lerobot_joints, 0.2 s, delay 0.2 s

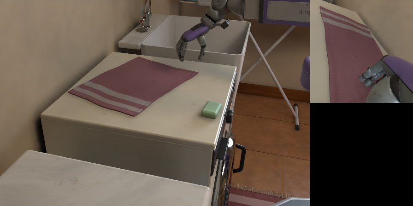R joints -25 84 42 32 -60 -58, 542 335 923, 1 2 -100, 29 96 2, 58, tips 15 11 122, 21 84 123, 4 84 123, -13 85 119, -27 86 105. Torso joints 667. Camera -562 1082 1448, 77 -41 -48, -47 -88 0
{"j1.pos": -25.0, "j2.pos": 84.4, "j3.pos": 41.5, "j4.pos": 31.6, "j5.pos": -60.4, "j6.pos": -57.9, "grip.pos": 62, "thumb_x.pos": 14.8, "thumb_y.pos": 11.1, "thumb_z.pos": 122.1, "index_x.pos": 20.7, "index_y.pos": 84.2, "index_z.pos": 123.3, "middle_x.pos": 4.0, "middle_y.pos": 84.3, "middle_z.pos": 123.2, "ring_x.pos": -12.9, "ring_y.pos": 84.7, "ring_z.pos": 119.3, "little_x.pos": -27.4, "little_y.pos": 85.8, "little_z.pos": 105.3, "t1.pos": 666.6}

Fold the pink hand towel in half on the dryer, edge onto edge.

{"j1.pos": -25.0, "j2.pos": 83.8, "j3.pos": 42.5, "j4.pos": 31.9, "j5.pos": -60.0, "j6.pos": -58.2, "grip.pos": 62, "thumb_x.pos": 14.8, "thumb_y.pos": 10.9, "thumb_z.pos": 122.1, "index_x.pos": 20.6, "index_y.pos": 84.1, "index_z.pos": 123.3, "middle_x.pos": 4.0, "middle_y.pos": 84.5, "middle_z.pos": 123.2, "ring_x.pos": -12.8, "ring_y.pos": 84.9, "ring_z.pos": 119.3, "little_x.pos": -27.4, "little_y.pos": 86.0, "little_z.pos": 105.1, "t1.pos": 666.6}
